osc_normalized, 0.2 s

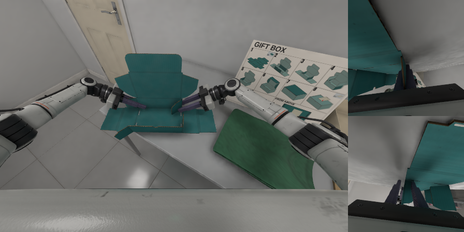R 544 -36 22, 3 85 -53, -100 3 0, 36. L 552 163 19, -2 -87 -50, 100 -2 0, 3. Base. Head 0 54. Camera 142 0 496, 58 0 -81, 0 -100 0

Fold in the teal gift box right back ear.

[-0.028, -0.108, 0.021, -0.162, -0.004, 0.000, 0.44, 0.000, 0.000, 0.000, 0.000, 0.000, 0.000, 0.95, 0.000, 0.000, 0.000, 0.000, 0.000]
